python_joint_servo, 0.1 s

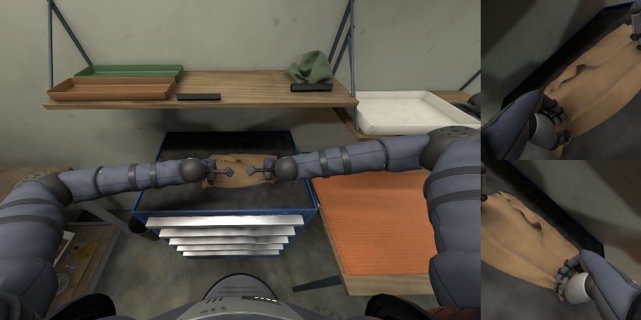R joints 89 36 -118 114 35 -62 97, 515 -111 975, 1 1 -100, 100 6 1, 0, tips 16 43 123, 21 57 125, 4 55 125, -12 52 122, -28 53 109. L joints 66 41 -90 115 29 -74 80, 510 115 975, 2 0 -100, -100 5 -2, 15, tips 14 -28 125, 21 -59 126, 4 -57 125, -13 -60 122, -28 -61 109. Torso joints 817. Base. Head 0 49. Camera 127 0 1526, 66 0 -75, 0 -100 0
right.servo_j([1.560, 0.629, -2.059, 1.989, 0.606, -1.087, 1.697])
right.gripper.move(0.000)
right.move_thumb(0.016, 0.043, 0.123)
right.move_index(0.021, 0.057, 0.125)
right.move_middle(0.004, 0.055, 0.125)
right.move_ring(-0.012, 0.052, 0.122)
right.move_little(-0.028, 0.053, 0.109)
left.servo_j([1.154, 0.721, -1.575, 2.013, 0.511, -1.296, 1.402])
left.gripper.move(0.015)
left.move_thumb(0.014, -0.028, 0.125)
left.move_index(0.021, -0.059, 0.126)
left.move_middle(0.004, -0.057, 0.125)
left.move_ring(-0.013, -0.060, 0.122)
left.move_little(-0.028, -0.061, 0.109)
torso.move(0.817)
base.move(0.000, 0.000, 0.000)
head.move(0.001, 0.849)

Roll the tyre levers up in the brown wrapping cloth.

right.servo_j([1.559, 0.627, -2.059, 1.983, 0.609, -1.084, 1.695])
right.move_thumb(0.017, 0.057, 0.116)
right.move_index(0.020, 0.047, 0.121)
right.move_middle(0.004, 0.052, 0.123)
right.move_little(-0.028, 0.054, 0.109)
left.servo_j([1.146, 0.720, -1.580, 2.003, 0.501, -1.286, 1.404])
left.gripper.move(0.004)
left.move_thumb(0.015, -0.034, 0.125)
left.move_index(0.021, -0.053, 0.126)
left.move_middle(0.004, -0.052, 0.125)
left.move_ring(-0.013, -0.055, 0.122)
left.move_little(-0.028, -0.056, 0.109)
head.move(0.001, 0.848)
